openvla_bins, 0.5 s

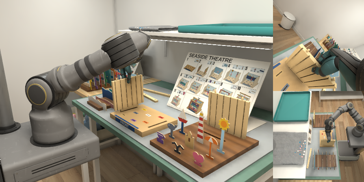R -44 -49 1096, 6 94 34, -62 -23 75, 7, tips 13 29 105, 17 48 105, 4 48 105. Base. Camera 445, -2 -96 -29

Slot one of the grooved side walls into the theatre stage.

125 132 128 128 127 126 0 128 128 128 128 128 128 128 128 128 128 128 128
